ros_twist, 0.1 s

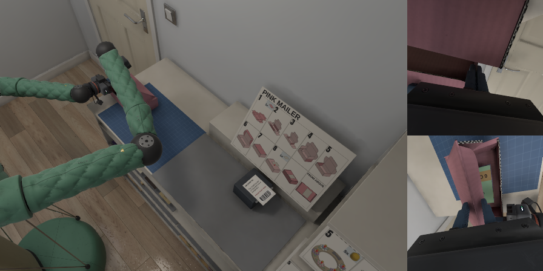R 808 116 156, 23 -1 -97, -97 2 -23, 28. L 813 214 100, 99 2 -17, -3 100 -4, 2. Base. Camera 364 -914 1253, 38 41 -83, 74 -68 0

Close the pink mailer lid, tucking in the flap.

right_twist: {linear: {x: 0.000, y: 0.000, z: 0.000}, angular: {x: 0.00, y: 0.00, z: 0.00}}
right_gripper: {position: 0.027}
left_twist: {linear: {x: 0.000, y: 0.000, z: 0.000}, angular: {x: 0.00, y: 0.00, z: 0.00}}
left_gripper: {position: 0.014}
cmd_vel: {linear: {x: 0.000, y: 0.000}, angular: {z: 0.00}}
